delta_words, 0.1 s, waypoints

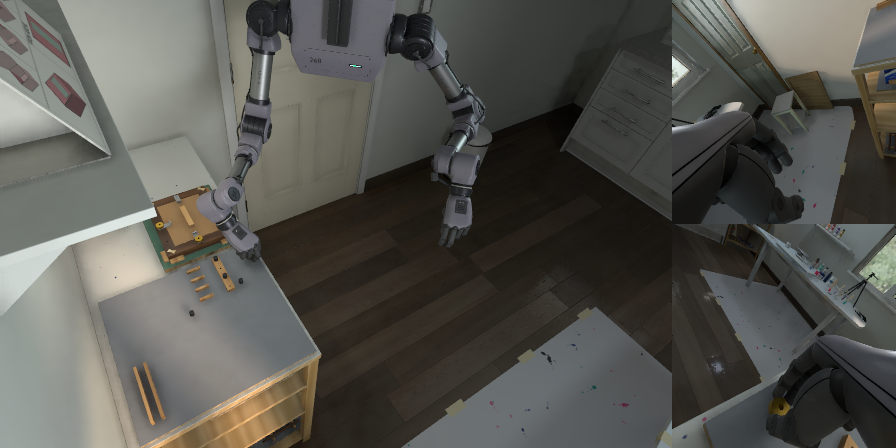R -198 1108 862, 3 100 -2, 88 -3 -47, 17, tips 15 28 124, 21 59 126, 5 60 125, -11 40 59, -27 37 54. L 404 940 840, -1 100 0, 14 1 99, 34, tips 15 -23 124, 23 -71 125, 5 -71 125, -11 -40 66, -27 -38 60. Base. Camera 1142, 6 73 68, 100 -8 0

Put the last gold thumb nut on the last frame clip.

R up 41 near 2 cw 1 close 15t501508498i500496498m500496498r500501498l500501499 L right 0 cw 1 open 1t500500500i500500500m500500499r500500500l500500499 B500500500
